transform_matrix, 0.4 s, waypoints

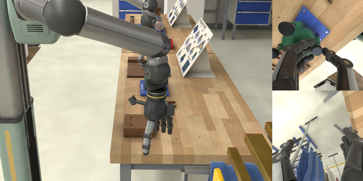R 477 -413 191, 1 2 -100, 43 90 3, 122, tips 0 -71 144, 23 69 147, 0 69 147, -23 69 147. L 467 364 150, 0 0 -100, -79 -61 0, 23, tips 0 19 144, 23 -14 146, 0 -21 147, -23 -16 145. Base. Camera 415 -1407 806, 0 91 -41, 100 1 1
right matrix: -0.903 0.429 0.011 0.477 0.430 0.903 0.025 -0.413 0.001 0.027 -1.000 0.191; gripper: 0.122; thumb: 0.000 -0.071 0.144; index: 0.023 0.069 0.147; middle: 0.000 0.069 0.147; ring: -0.023 0.069 0.147
left matrix: 0.607 -0.795 0.000 0.467 -0.795 -0.607 -0.001 0.364 0.001 0.001 -1.000 0.150; gripper: 0.023; thumb: 0.000 0.019 0.144; index: 0.023 -0.014 0.146; middle: 0.000 -0.021 0.147; ring: -0.023 -0.016 0.145
base: 0.000 0.000 0.000

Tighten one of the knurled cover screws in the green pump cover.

right matrix: -0.903 0.430 0.010 0.477 0.430 0.903 0.025 -0.413 0.001 0.027 -1.000 0.191; thumb: 0.000 -0.070 0.145
left matrix: 0.435 -0.900 -0.002 0.468 -0.900 -0.435 -0.001 0.365 0.000 0.003 -1.000 0.148; gripper: 0.007; thumb: 0.000 -0.004 0.133; index: 0.023 -0.004 0.142; middle: 0.000 -0.003 0.141; ring: -0.023 -0.006 0.142
